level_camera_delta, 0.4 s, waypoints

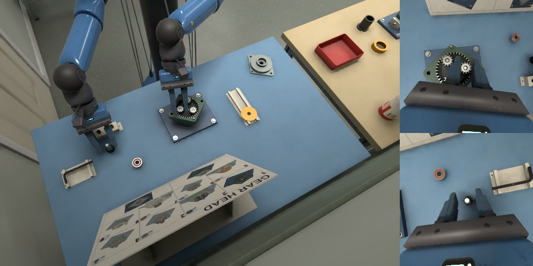R -267 710 267, 24 82 -52, -91 0 -42, 40. L -40 672 381, 11 80 -59, -98 0 -19, 25. Base. Camera 763, 3 92 40, 100 -3 0

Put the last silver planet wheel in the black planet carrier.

R500505500500500500460 L500500500500500500515 B500500500
